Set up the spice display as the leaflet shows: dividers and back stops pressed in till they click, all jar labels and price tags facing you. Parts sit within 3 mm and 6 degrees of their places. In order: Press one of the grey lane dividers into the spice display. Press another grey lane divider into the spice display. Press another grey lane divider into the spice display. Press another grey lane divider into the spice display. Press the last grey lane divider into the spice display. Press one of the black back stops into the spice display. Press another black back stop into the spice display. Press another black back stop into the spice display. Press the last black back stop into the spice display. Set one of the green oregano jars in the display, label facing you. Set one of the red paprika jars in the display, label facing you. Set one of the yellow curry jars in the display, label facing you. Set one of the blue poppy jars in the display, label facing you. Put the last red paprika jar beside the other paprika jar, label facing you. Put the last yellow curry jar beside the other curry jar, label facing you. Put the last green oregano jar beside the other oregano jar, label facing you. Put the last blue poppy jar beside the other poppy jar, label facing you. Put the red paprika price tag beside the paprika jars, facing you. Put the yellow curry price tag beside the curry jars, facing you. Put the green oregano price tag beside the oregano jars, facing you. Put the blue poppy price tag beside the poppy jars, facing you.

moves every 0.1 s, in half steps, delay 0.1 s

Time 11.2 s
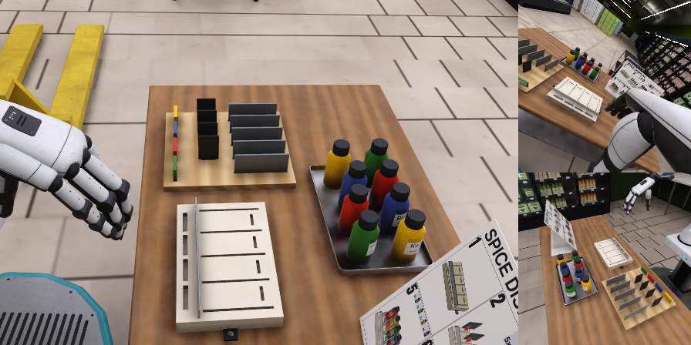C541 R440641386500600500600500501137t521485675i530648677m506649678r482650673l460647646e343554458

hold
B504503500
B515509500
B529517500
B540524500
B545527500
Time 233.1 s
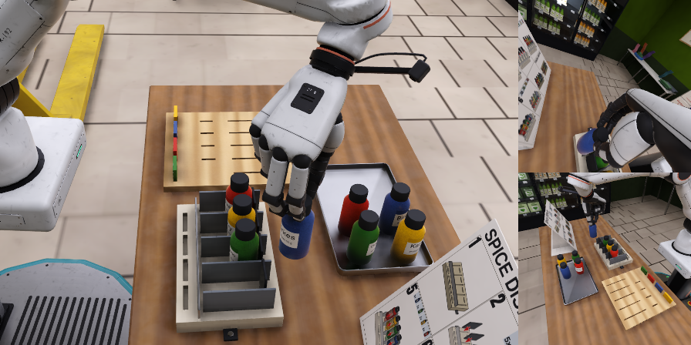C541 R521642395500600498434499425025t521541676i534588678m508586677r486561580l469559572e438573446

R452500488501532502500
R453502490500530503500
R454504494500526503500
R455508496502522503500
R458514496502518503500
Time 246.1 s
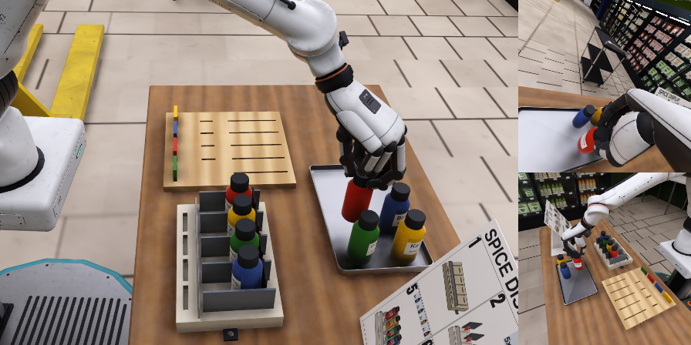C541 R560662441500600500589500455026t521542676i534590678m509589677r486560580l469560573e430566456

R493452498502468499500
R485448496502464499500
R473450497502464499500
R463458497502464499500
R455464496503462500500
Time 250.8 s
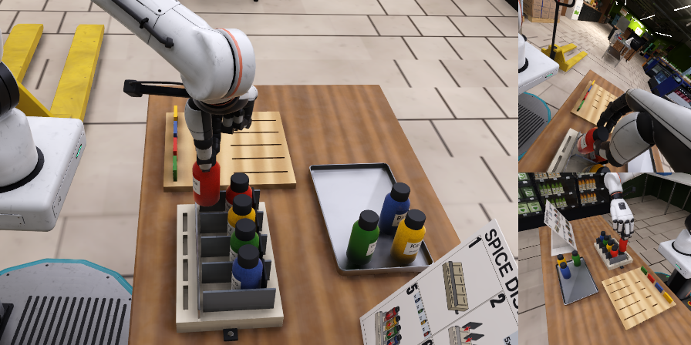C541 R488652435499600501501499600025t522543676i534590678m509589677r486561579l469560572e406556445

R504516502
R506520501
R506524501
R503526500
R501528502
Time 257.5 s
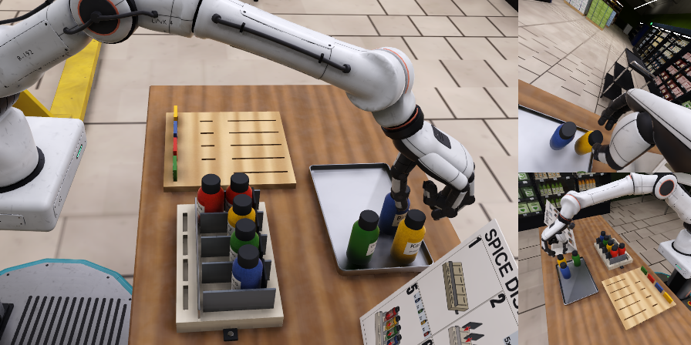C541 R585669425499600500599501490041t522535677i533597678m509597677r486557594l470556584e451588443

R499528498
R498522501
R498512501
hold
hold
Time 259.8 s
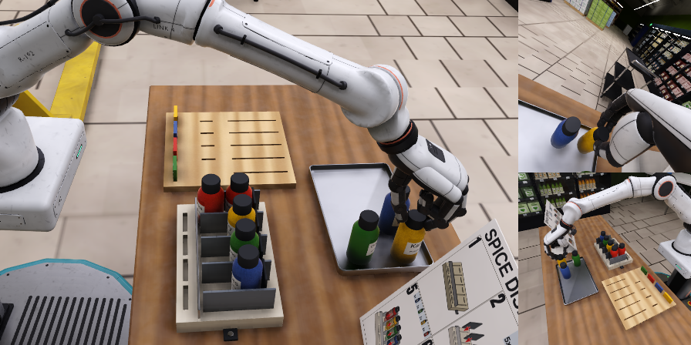C541 R585674424500600500600500490026t521542676i533589678m509589677r486558585l470558577e452589443

R497492500t501521494i499489497m500490496r499501496l500501497
R498482501t502522494l500501497
R498468501500502500500r500502498l500501497
R497460500500506500500t502523493i498488497m499489496r500502498
R497452500500510500500t502524492i497487496
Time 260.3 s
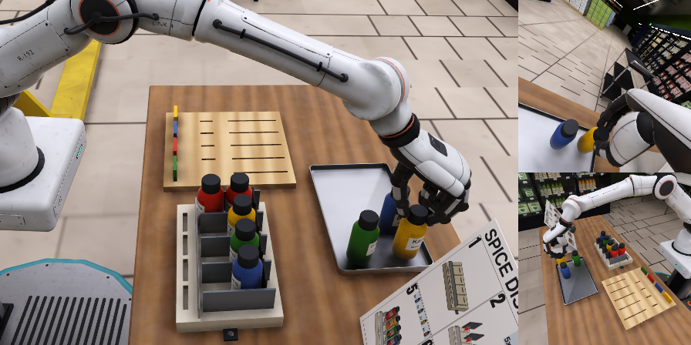C541 R585669424500600500599500488025t521543676i535590678m509589677r486559580l469559572e451587444

R497446500500516500500t503525492i497486495m500489496r499502499
R497440500500524500500i497484495m500491496
R497438500500528500500
R498434501498532501500
R498426501498534501500
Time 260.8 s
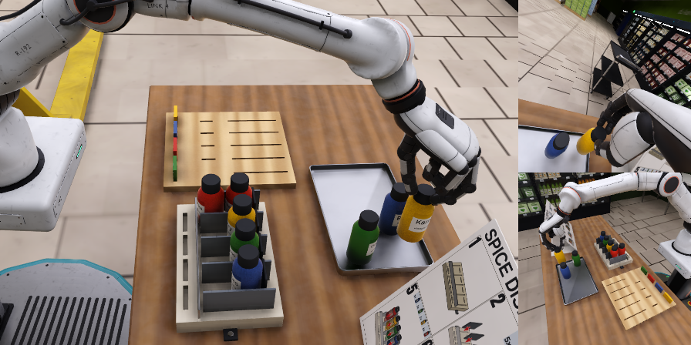C541 R585654424500600501594500466024t520544676i535591678m508586676r485561579l469560572e449584447

R493426500498536501500
R486428501498536501500i496483494m500493497
R467442499498536501500
R444462499498536501500
R427480499498536501500
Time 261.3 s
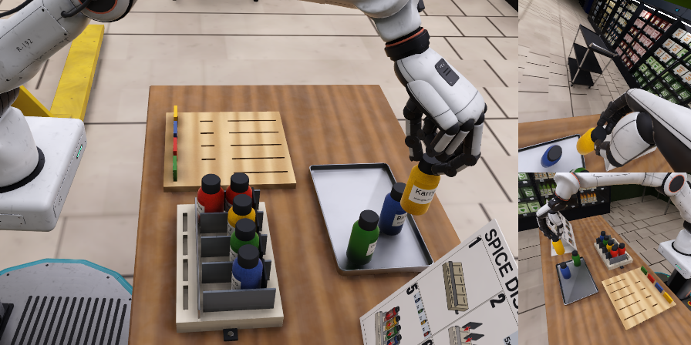C541 R576637424501600501575499433024t520544676i534591678m508586676r485561579l469560572e446580451

R422488498497536502500
R422494498498536504500
R421496501498536504500
R422496498498536504500
R422496498501536504500
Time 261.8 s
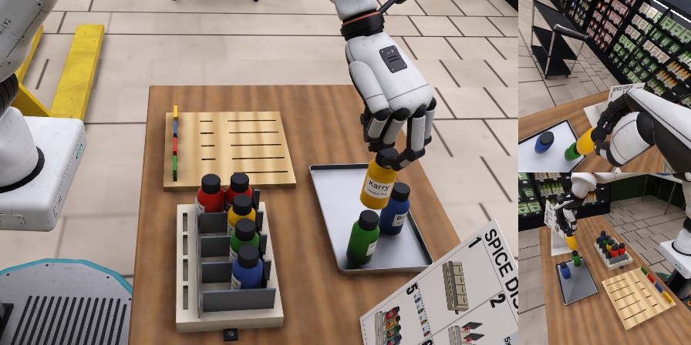C541 R558636423502600499551498414024t520544676i534591678m508586676r485561579l469560572e432568455

R422494498501538504500t505525492i497482494m500494498
R422494498499538506500
R422496498499536506500
R423496497499536506500
R423496497501536504500
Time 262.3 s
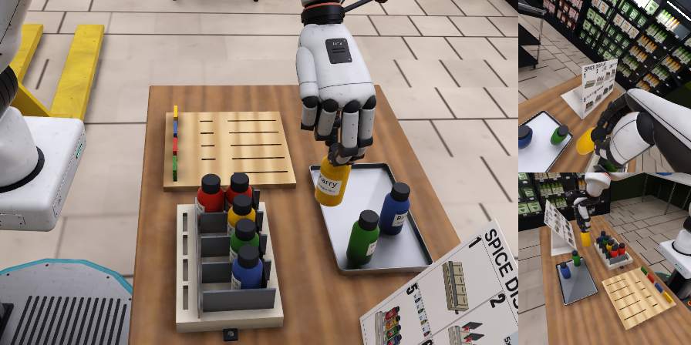C541 R538635422501600499518499402024t521544676i534591678m508586676r485561579l469560572e422562457

R424496498501536504500
R422496498501536504500
R423494497499536506500
R423496497499538506500
R424498498501538504500
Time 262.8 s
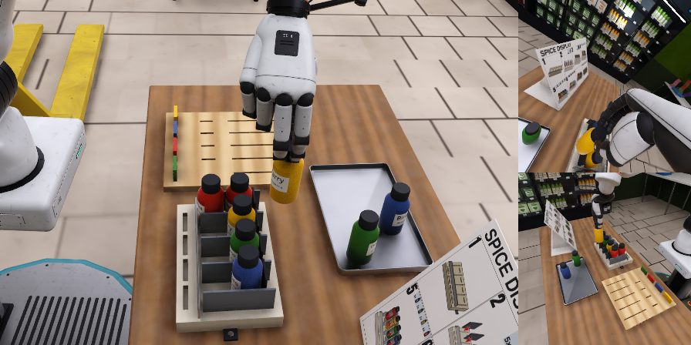C541 R517633422501600499484499401024t521544676i534591678m508586676r485561579l469560572e414558457

R423496497500536503500
R420496496501536504500
R423496497501536504500
R430496497501534504500
R434506499501530504500
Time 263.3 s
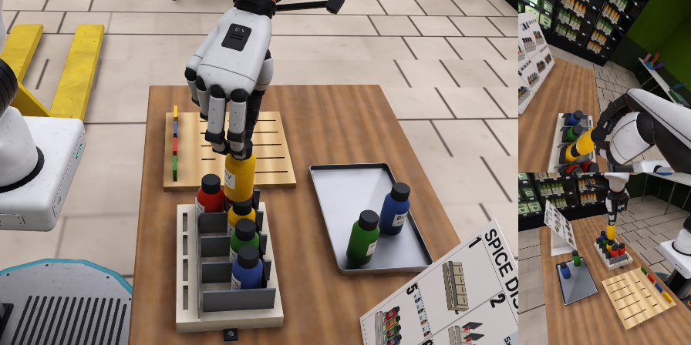C541 R498632421501600499453499412024t521544676i534591678m508586676r485561579l469560572e406555457

R443522500501526504500
R460538500501518504500
R477548499i497481494m500495498
R490550500
R496546501
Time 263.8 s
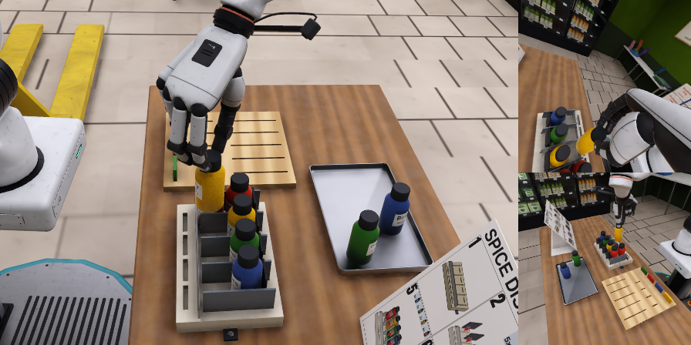C541 R489643421499600499441499419024t521544676i534591678m508586676r485561579l469560572e405555457

R497538500
R497532500
R497526500
R498518501
R500510500
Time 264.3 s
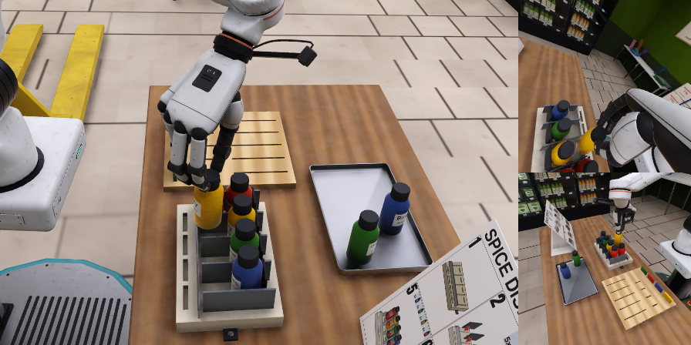C541 R489651421498600499441498419024t521544676i534591678m508586676r485561579l469560572e407556456

hold
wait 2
R497498500
Ri496480493m501496499
hold
hold
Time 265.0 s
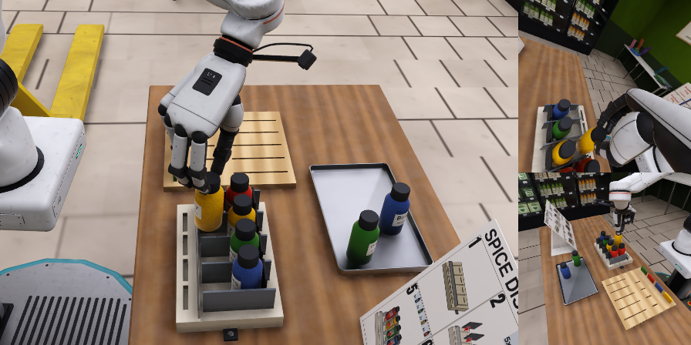C541 R489652421498600499441499419024t521544676i534591678m509586677r485561579l469560572e407556456

R498502501499498498500
R497504502498496497500
R495508504496494495500
R495510506495494494500
R496516505496496495500
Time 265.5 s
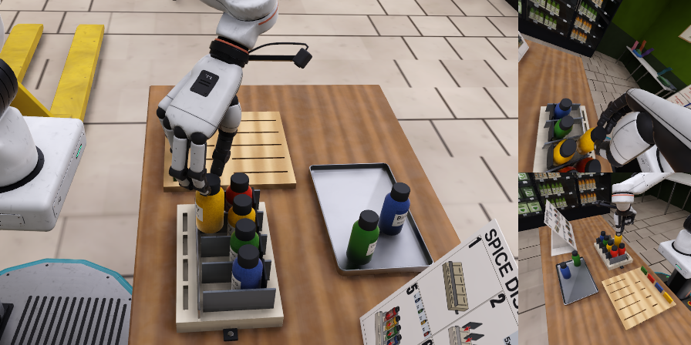C541 R489654421502600497445498417024t521544676i534591678m509586677r485561579l469560572e405555457

R501518502
R504518499500498500500
R503516500
R500512500
R500506500
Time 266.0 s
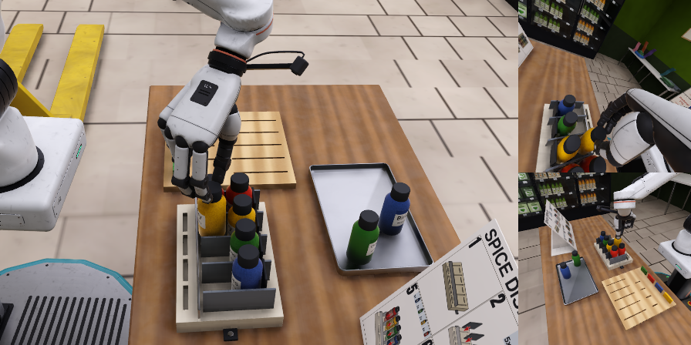C541 R490659422502600496446498416024t521544676i534591678m509586677r485561579l469560572e406555457

R499502498
hold
hold
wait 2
R500504500
R500510500t506525492m500496499
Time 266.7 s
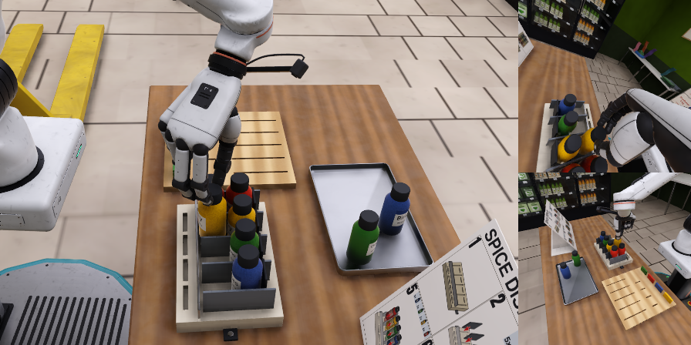C541 R490660422502600496446498416024t521544676i534591678m509586677r485561579l469560572e407555457

R498514501
R497516500
R497518500
R497516500
R497512500
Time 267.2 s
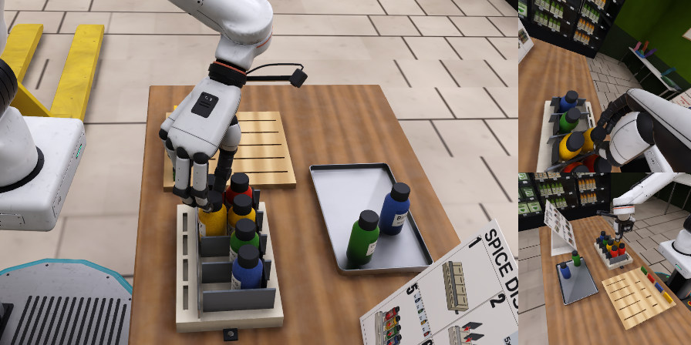C541 R490664422502600496446498416024t522543676i534592678m509586677r485561579l469560572e409556457

R498510501
R500508500
R499506498
hold
R497500500t503525492i497479493m500498499
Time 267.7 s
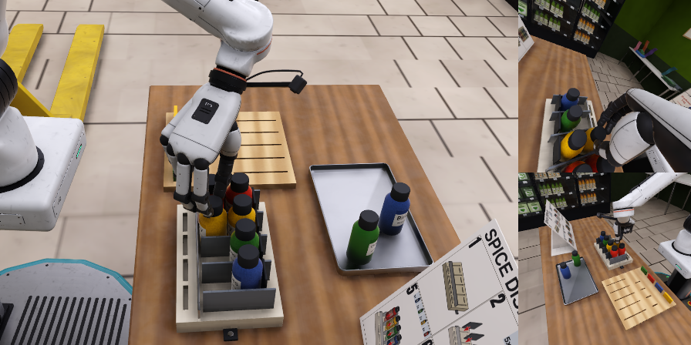C541 R490666422502600496446498416024t523543676i534592678m509585677r485561579l469560572e410556457

hold
R497500500498500501500
hold
hold
R497500500500496500500
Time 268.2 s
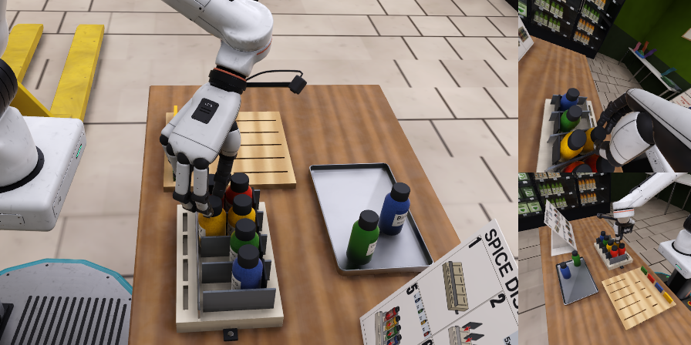C541 R490666422502600496446497416024t522543676i534591678m509586677r485561579l469560572e410557457

R497500500500492500500
hold
R497500500
hold
R497500500
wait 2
Rt503519495i497484495m500498500
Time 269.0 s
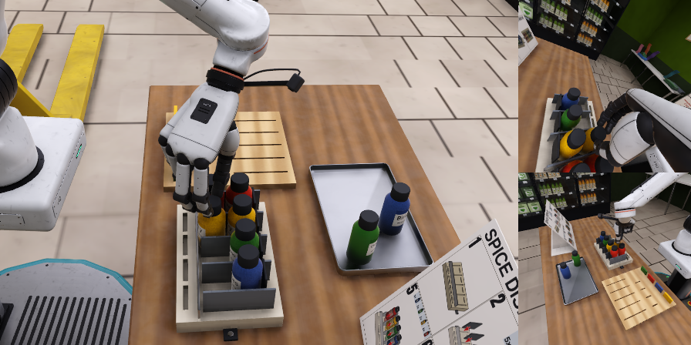C541 R489666422502600496449497414027t522542676i535593679m509587677r485561579l469560572e409556457

Rt501506499i499494499m500499500
Rt500499500i500501500m500501500
Rt500499500i500501500m500502500
Rt500499500i500502500m500503500
Rt500498500i500502500m500503500
Rt500495500i500504500m500506500r500499502l500499502
Rt500495500i499503499m500507500r500500505
Rt500497500r500498505l501497507
Ri499500500m500503501r500497509l501498504
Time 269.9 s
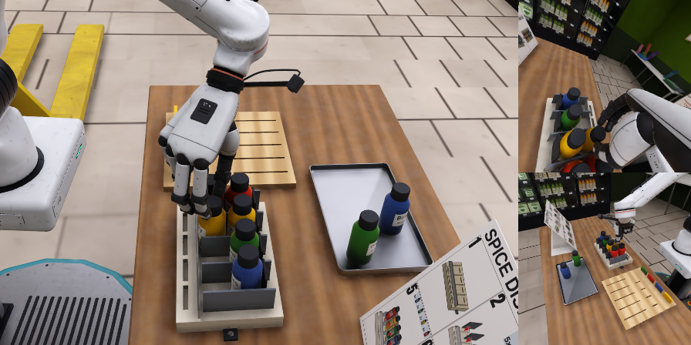C541 R489667422502600496449497414038t521536676i534597678m509595677r485560583l468558574e409556457

Rr500498507l501498507
Rr500501505l501499506
Rr500500503
Rr500500502
Rr500499502l500500501
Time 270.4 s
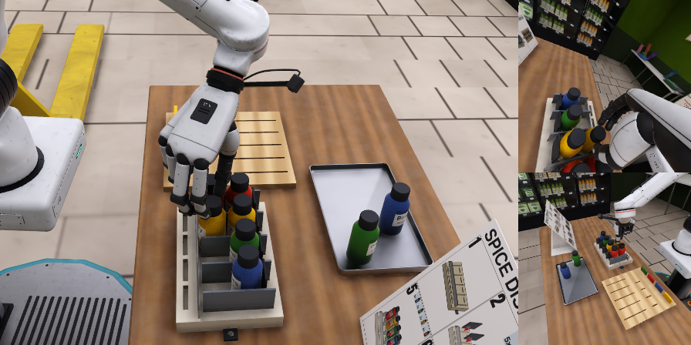C541 R489667422502600496449497414040t521536676i534597678m509596678r486558592l470555584e409556457

R499498498r500499502
R498490497
R498478494
R499468496500494500500
R500466497500488500500
R507470500500482500500
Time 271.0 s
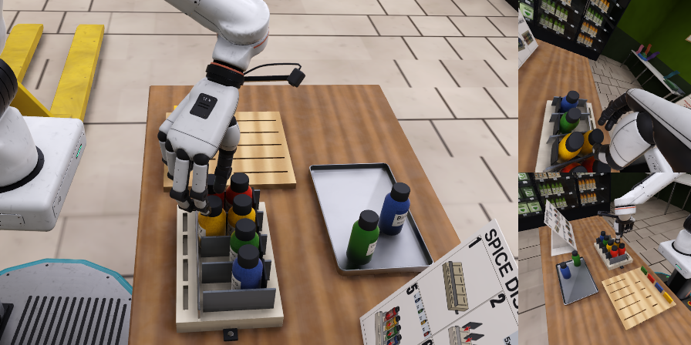C541 R489662421502600496451497413040t521536676i534597678m509596678r486557594l469555584e405555457

R514478499500476500500
R523484501500472500500
R527488500500470500500
R534494500502466499500
R537498500502464499500
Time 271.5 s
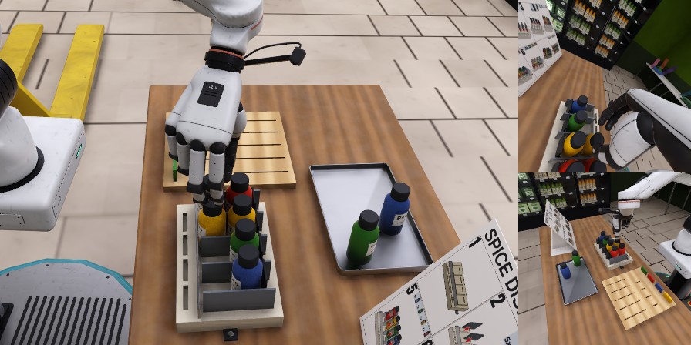C541 R495657421502600497474497403040t521536676i534597678m509596678r486557594l469555584e402554458

R537498500500464500500
R539498499499462498500
R539500499500462497500
R537500500502462499500
R538500502500462497500
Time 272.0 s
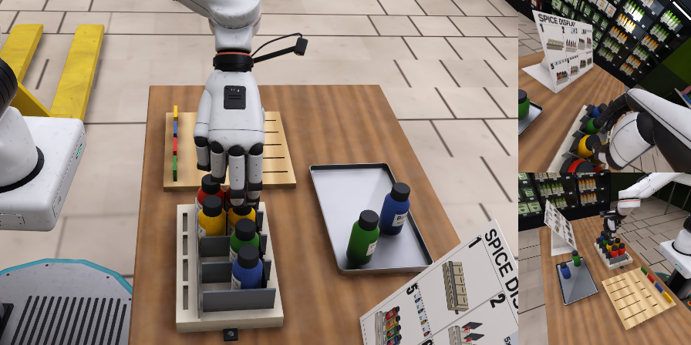C541 R507658421502600499513498401040t521536676i534597678m509596678r486557594l469555584e401554457

R540500500500464497500
R537500500500464497500
R539498499500462497500
R536498498500462497500
R537498500500464497500
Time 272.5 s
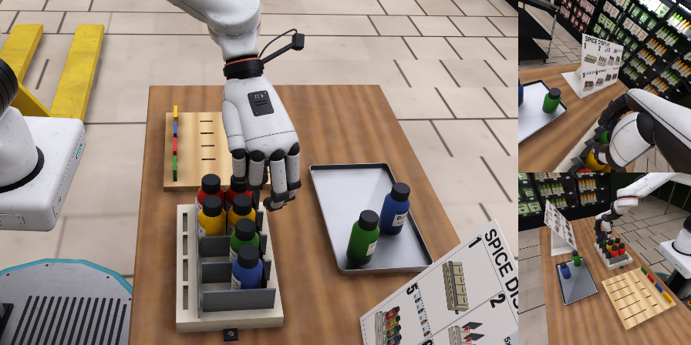C541 R517658422502600499543499410040t521536676i534597678m509596678r486557594l469555584e402554456

R539498499502464499500
R540498500502462499500
R539500499500462497500
R539500499500464497500
R539498499500462497500
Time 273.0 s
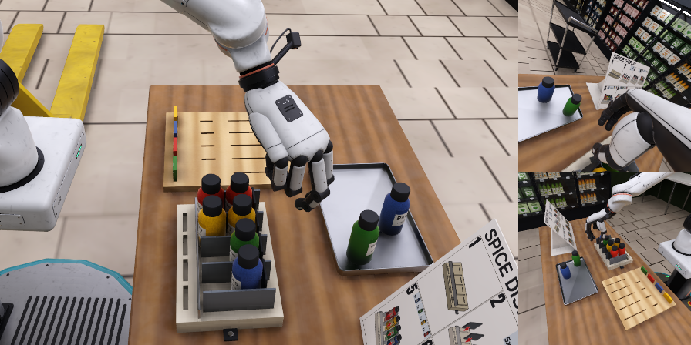C541 R529658422501600500575500433039t521536676i534597678m509596678r486557594l469555584e406555454

R537500500500464497500
R537500500500462497500
R537500500502464499500
R539498499502464499500
R539500499500464497500
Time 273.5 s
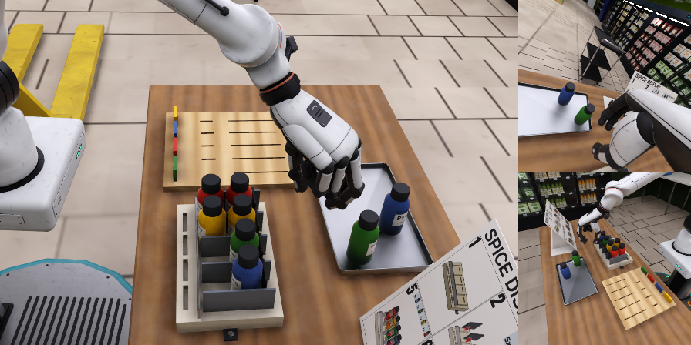C541 R539659422500600500592500460039t521536676i534597678m509596678r486557594l469555584e413558451

R539500499502462496500
R537500500503464498500
R537500500502464499500
R537500500502462499500
R539500499502462499500
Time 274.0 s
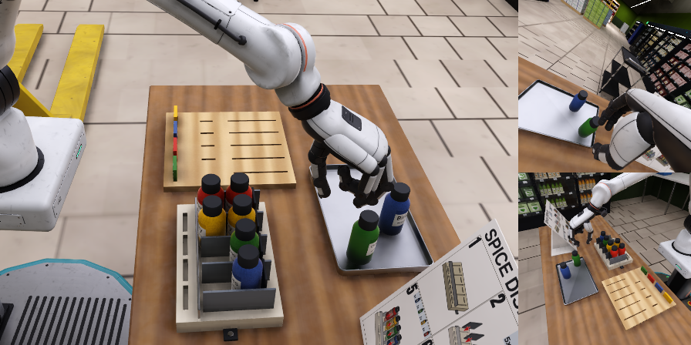C541 R551659422499600500600501498039t521536676i534597678m509596678r486557594l469555584e423563445

R537502500503464498500
R534506502503466498500
R531510502502468499500
R526516501502470499500
R520520500502472499500
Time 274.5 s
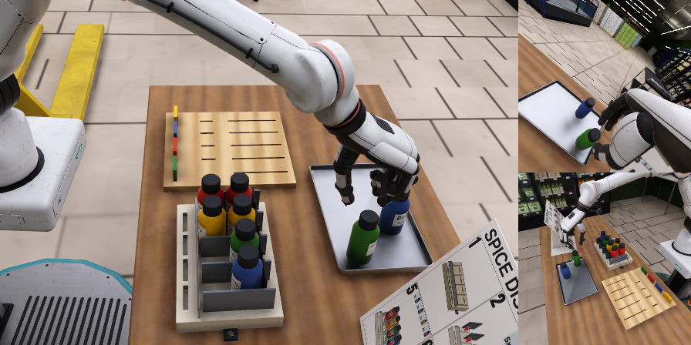C541 R560661423499600499596501527039t521536676i534597678m509596678r486557594l469555584e435572440

R513520501502474499500
R507522500502478499500
R503526500502482499500
R500530500502486499500
R498532501
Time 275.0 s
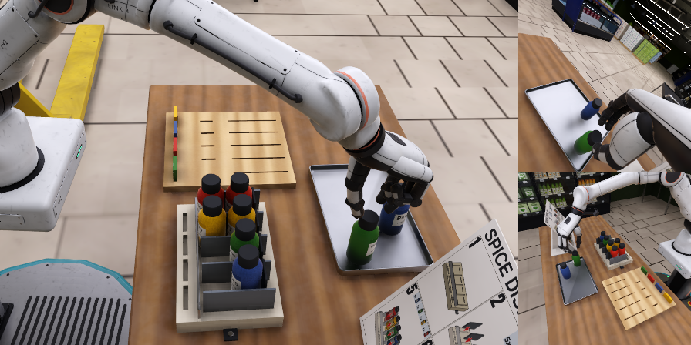C541 R562668423499600500588501547039t521536676i534597678m509596678r486557594l469555584e442579436

R497528500
R497524500
R497516500
R498508501
hold
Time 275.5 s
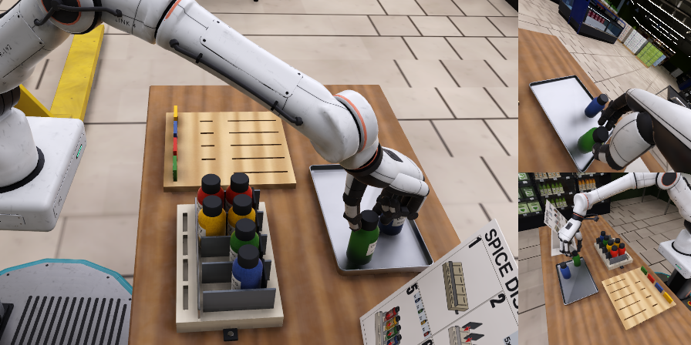C541 R562675423500600500587500549039t521536676i534597678m509596678r486557594l469555584e443581435

hold
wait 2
R497498500t500504500i500494500m500495500
hold
Rt500504500i500494500m500495500
Rt500503500i500494500m500495500
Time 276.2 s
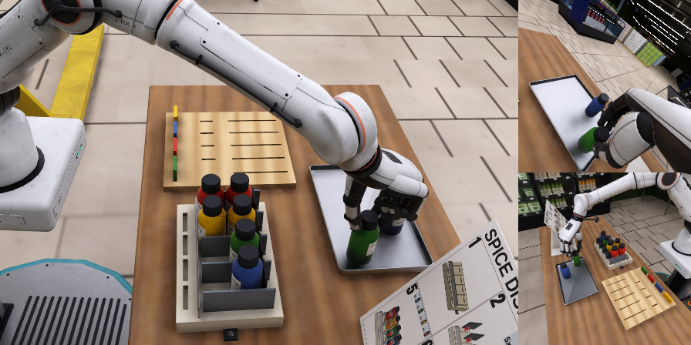C541 R562675422500600500587500549031t521540676i534592678m509592678r486557594l469555584e443581435

Rt500499500i500499500m500495500
Rm500494500
Rt500506499i499495499m500498499r500500499l501500500
Rt501517496i499490497m500495497r500500496l501501497
Rt501518496l501501496
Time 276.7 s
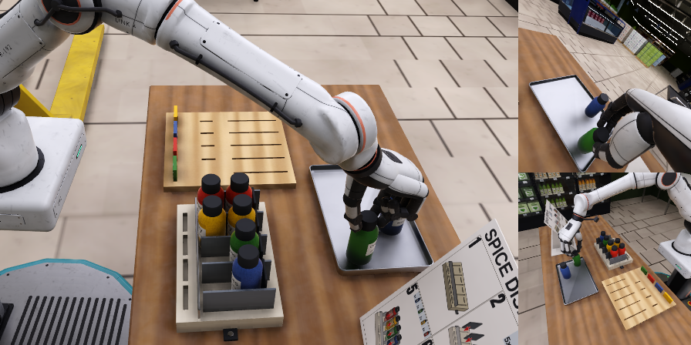C541 R562675422500600500587500549027t521540676i534589678m509588678r486557593l470556583e443581435

Rt502519495i499490497m500493497r500500496
Rt502520495i498490497m499492497r500500496l501501497
Ri498489497r500501496l501501497
Rr500501496l501501497
Rt502520494r500501496l500501497
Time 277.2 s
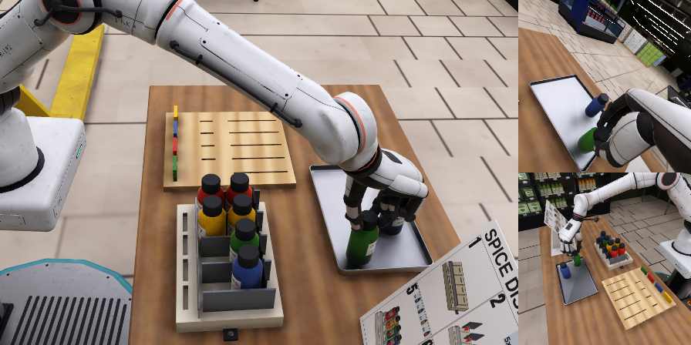C541 R562675422500600500587500549026t521541676i534589678m508588678r486558586l470558578e443581435

Rt502521494i498488496r500501496l500501497
R498492501i498487496m500491496r500501496l500501497
R498482501t502522494r500501496l500501497
R498468501500502500500r500501497
R497460500500506500500t502523493r499502498
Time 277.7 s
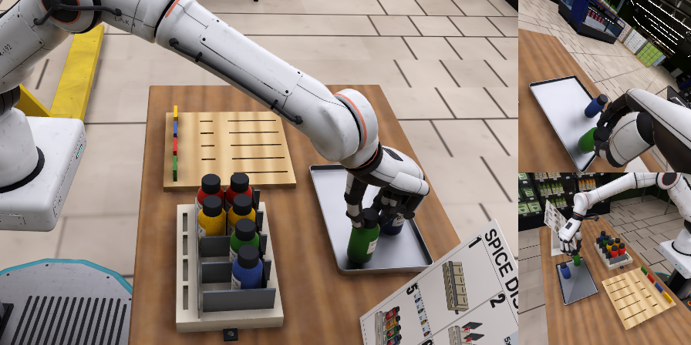C541 R563671422500600500588500548026t521542676i534589678m508588678r486559580l469559573e442580436

R498456501500512500500t503524493i497486496m500490496l500500499
R498462501500518500500t503526492i497485495m500489495r499502499
R498464501500524500500
R497462500500528500500
R497456500499532498500
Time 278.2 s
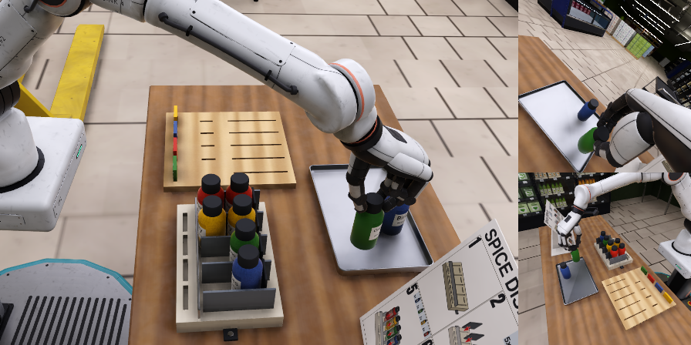C541 R563662422500600501595500531025t521542676i534589678m509587677r485561579l469559572e437574439

R497454500497536500500
R492454499498536501500
R486456498498534501500
R476458495497536500500
R469464495497536500500
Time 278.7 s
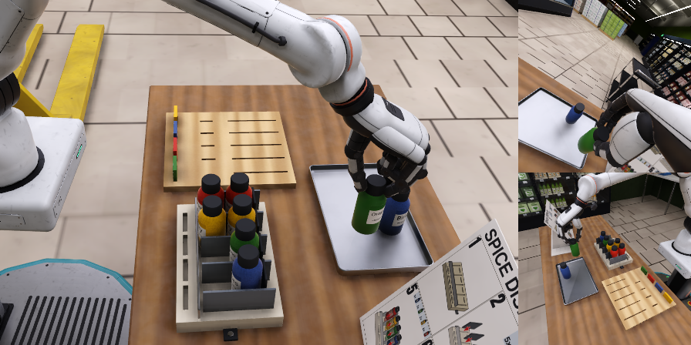C541 R560651421500600501600500497025t521542676i534589678m509587677r485561579l469559572e429567444

R464470494500536500500
R461474491498536501500
R460474490498538501500
R461474491498536501500
R460476492498536504500
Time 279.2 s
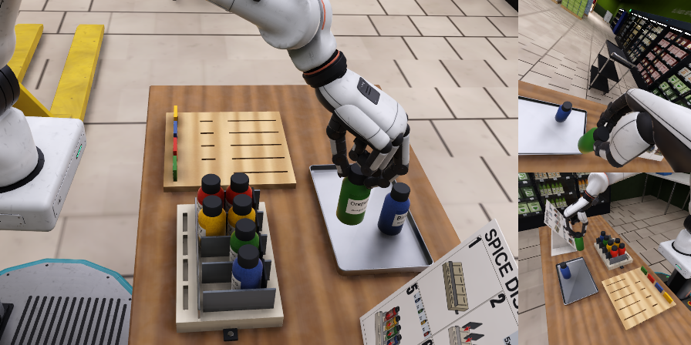C541 R550644419501600501593500463025t521542676i534589678m509587677r485561579l469559572e418560449

R460476492498536504500
R460476492500536503500
R460476490498536501500
R457478489498538504500
R458480491498536504500
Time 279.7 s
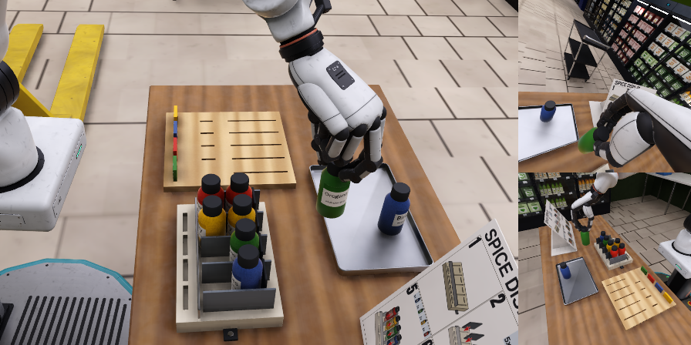C541 R540638417501600501575500433025t521542676i534589678m509587677r485561579l469559572e410557452

R457482492500536503500
R456484490500536503500
R455486489498536504500
R455488489498538504500
R453490490500538503500m499490496
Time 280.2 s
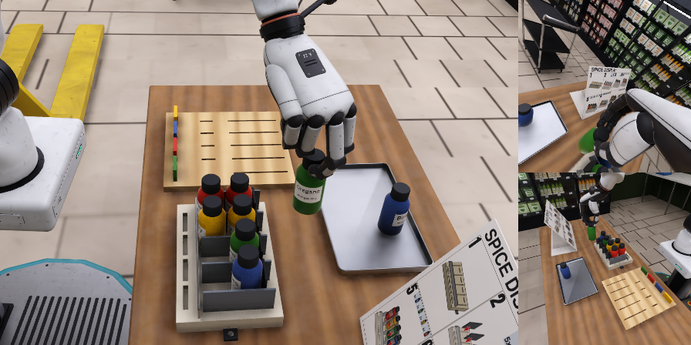C541 R529634414502600501547500412025t521542676i534589678m509587677r485561579l469559572e406555454

R454494492500536503500
R454496492500536503500
R454498492501536504500
R453498490501536504500
R453498490500538503500
